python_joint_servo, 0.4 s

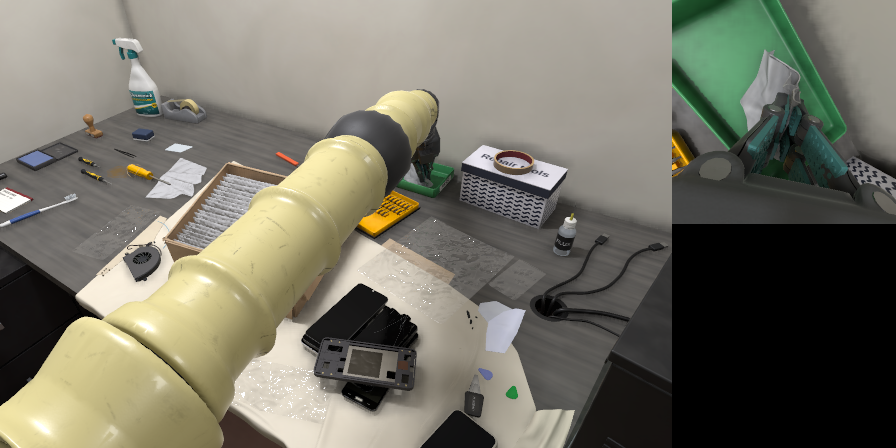R joints 94 40 30 27 -37 -47 -21, 970 -808 32, 35 -20 -91, -9 -98 18, 3. Torso joints 585. Camera -35 -426 667, 79 -11 -60, -18 -98 -5
arm.servo_j([1.639, 0.700, 0.516, 0.467, -0.645, -0.814, -0.360])
arm.gripper.move(0.003)
torso.move(0.585)

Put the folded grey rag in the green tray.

arm.servo_j([1.631, 0.700, 0.519, 0.458, -0.643, -0.812, -0.365])
arm.gripper.move(0.001)
